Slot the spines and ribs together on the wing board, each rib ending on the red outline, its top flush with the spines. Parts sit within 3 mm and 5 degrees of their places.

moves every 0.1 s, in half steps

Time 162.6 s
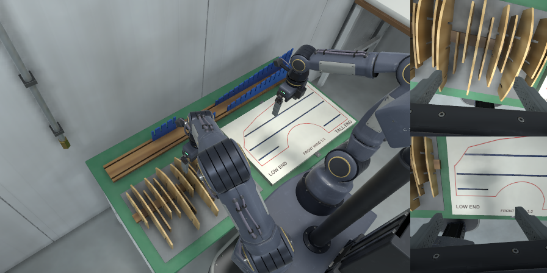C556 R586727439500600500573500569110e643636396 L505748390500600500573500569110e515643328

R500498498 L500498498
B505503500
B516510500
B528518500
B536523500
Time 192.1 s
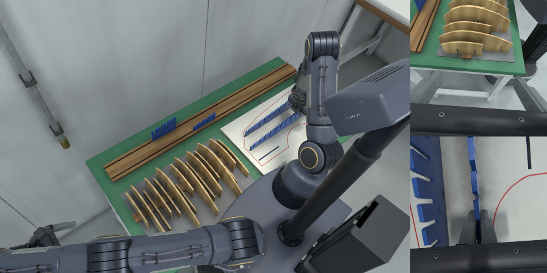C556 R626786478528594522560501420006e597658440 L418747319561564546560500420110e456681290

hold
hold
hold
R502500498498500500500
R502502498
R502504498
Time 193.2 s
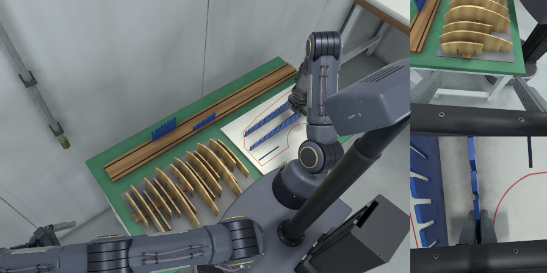C556 R625787478527594521560500420006e599658441 L419747319561564546560500420110e456681290

R502500498
R502502498
R502504498
hold
R502504498
R502498498
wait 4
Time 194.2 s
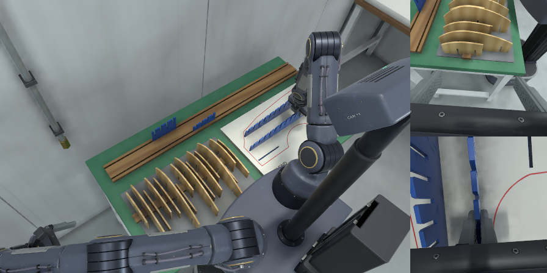C556 R626787478527594521560501420006e599659441 L419747319561564546560500420110e456681290

hold
R502500498500500500530
hold
hold
hold
hold
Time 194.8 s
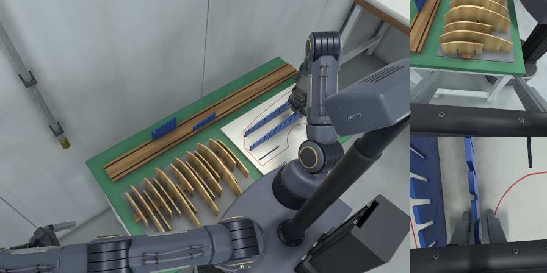C556 R626787478527594521560501420030e599659441 L419747319561564546560500420110e456681290

R500500500
hold
hold
R500492500
R500478500
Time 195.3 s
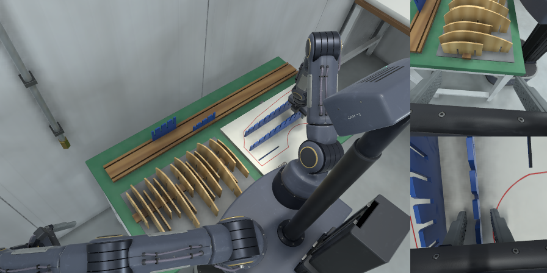C556 R625787478527594521560500420036e599658441 L419747319561564546560500420110e456681290

R500460500
R502446500
R496434499
R488426498
R470436496498500502500
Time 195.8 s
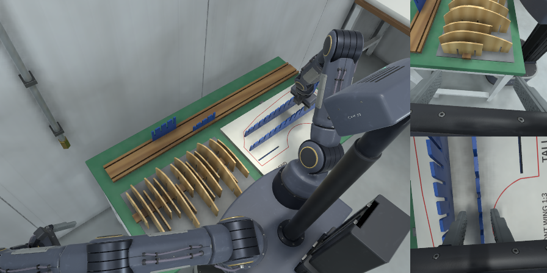C556 R624771478527594521560501420036e608647429 L419747319561564546560500420110e456681290

R448458493497500504500
R426482491495500505500
R408496489494500507500
R404504490494500507500
R402508490494500507500
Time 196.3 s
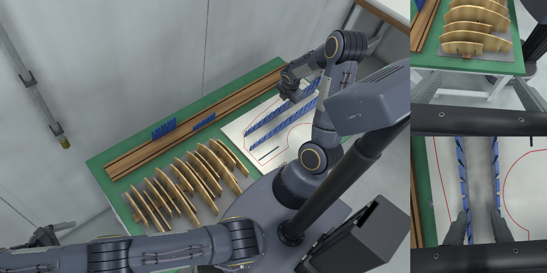C556 R603766476522596517560500420036e604644425 L419747319561564546560500420110e456681291

R402510490494500509500
R404510490494500509500
R402508490494500507500e468516518
R398508489494500507500e464516517
R402506490494500509500
